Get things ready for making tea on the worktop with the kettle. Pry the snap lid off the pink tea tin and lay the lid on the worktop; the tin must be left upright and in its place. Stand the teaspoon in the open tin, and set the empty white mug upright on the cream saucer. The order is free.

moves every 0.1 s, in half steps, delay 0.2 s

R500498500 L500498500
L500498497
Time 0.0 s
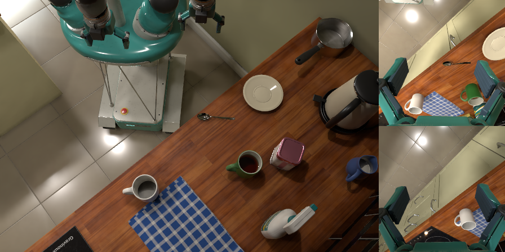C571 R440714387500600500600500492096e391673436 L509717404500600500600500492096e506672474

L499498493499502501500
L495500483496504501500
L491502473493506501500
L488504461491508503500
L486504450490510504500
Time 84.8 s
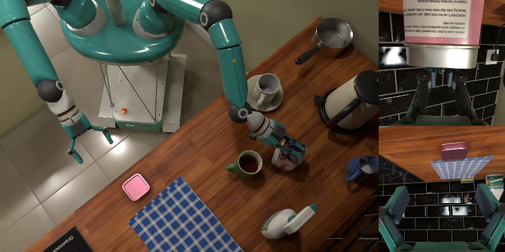C571 R428753315544565438582499558096e374688412 L586755316582537456548500588018e520703405

hold
hold
L499494501
L497490503
L493482504
L489474505
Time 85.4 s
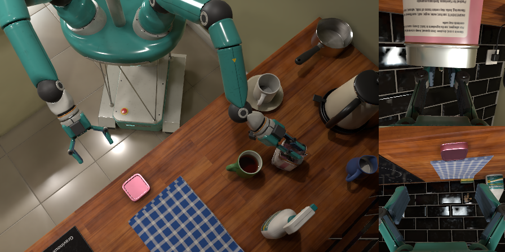C571 R428753315544565438581499558096e374688412 L586755317582537456548500588019e520703405

L484464507
L480460511500500500509
L475458520500502503500
L471458527503504506540
L468456536505506511540
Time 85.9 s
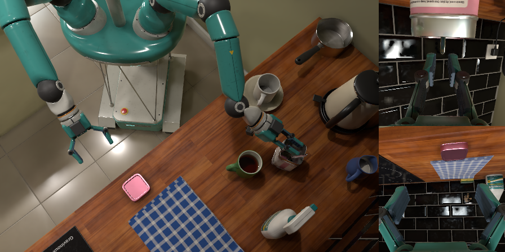C571 R428753315544565438582499558096e374688412 L582747318581537456548500588019e518698408

L466458543511510517540
L469460551515514522540
L470460556516516523540
L470464556515516522529
L470472553515516522500
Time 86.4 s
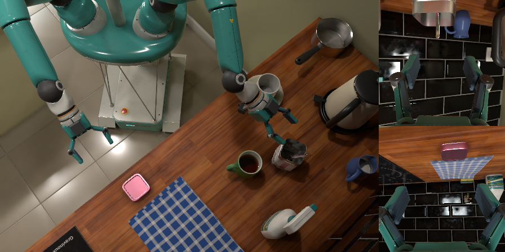C571 R428753315545565438581499558096e374688412 L573736330571552452556500583074e515685422

L473476553516514520500
L474476554518516519500
L471476557518516519500
L470476559518516519500
L470482561521518519500
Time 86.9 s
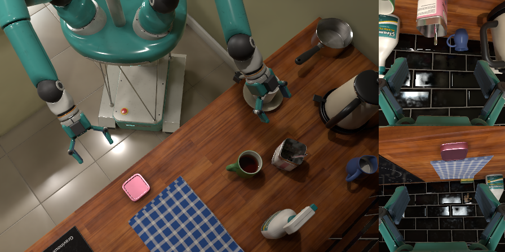C571 R428753315545565438581499558096e374688412 L565729344553570452568500574096e512677438

L471486563522520518500
L474486563522520518500
L478484564522518518500
L481486559521518516500
L483490552519516515500
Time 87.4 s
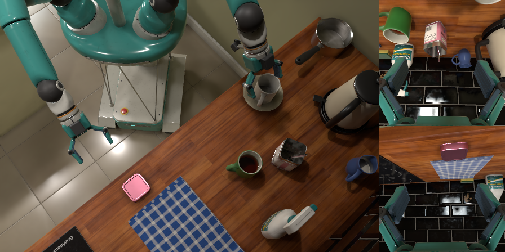C571 R428753315545565438581499558096e374688412 L557725361532586459579499561096e509673449

L485494542517512512500
L488494534513510507500
L494496522508508506500
L497498514506504503500
hold
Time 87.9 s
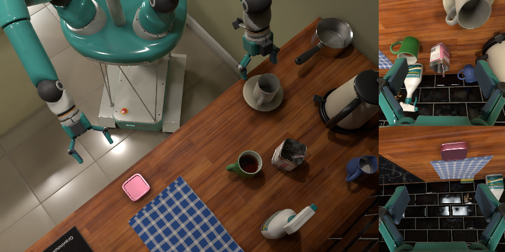C571 R428753315545565438581499558096e374688412 L552723373517593469587500550096e508672454

L500498503501500501500
hold
hold
hold
hold
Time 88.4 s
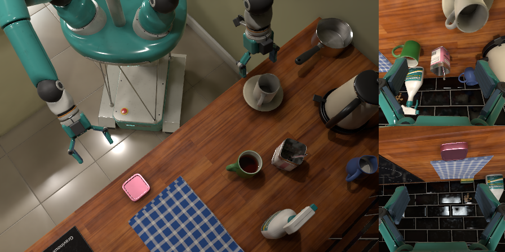C571 R428753315544565438581499558096e374688412 L552723373516594470587500549096e508672454

hold
hold
hold
hold
hold
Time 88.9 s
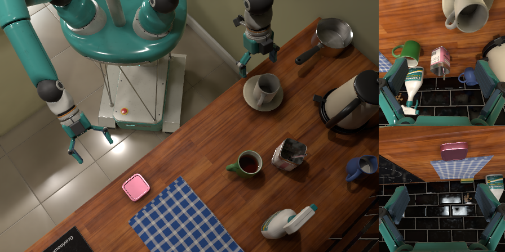C571 R428753315544565438582499558096e374688412 L552723373516594470587500549096e508672454

hold
hold
hold
hold
hold
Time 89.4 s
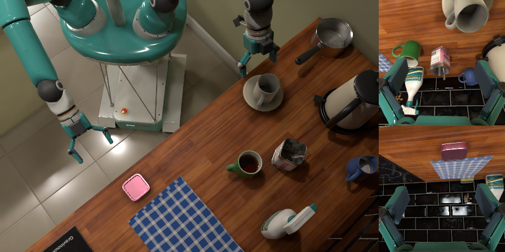C571 R428753315544565438582499558096e374688412 L552723373516594470587500549096e508672454

done
